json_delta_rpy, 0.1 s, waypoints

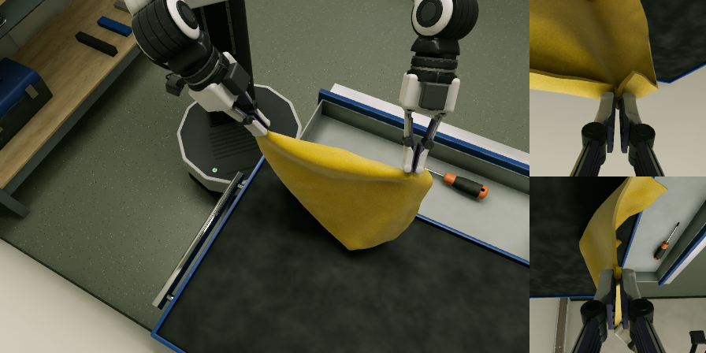R 687 -40 1206, 24 45 -86, -82 56 6, 3. L 829 173 1198, 61 -31 -73, 44 90 0, 3. Camera 1087 -117 1766, -47 9 -88, 28 96 -5

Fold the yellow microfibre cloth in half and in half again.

{"right": {"position": {"x": 3.3, "y": 5.7, "z": 17.9}, "rotation": {"roll": 0.4, "pitch": 0.7, "yaw": -0.1}, "grip": 0.00}, "left": {"position": {"x": 4.3, "y": 6.0, "z": 20.4}, "rotation": {"roll": -0.4, "pitch": -0.6, "yaw": 0.7}, "grip": 0.00}}
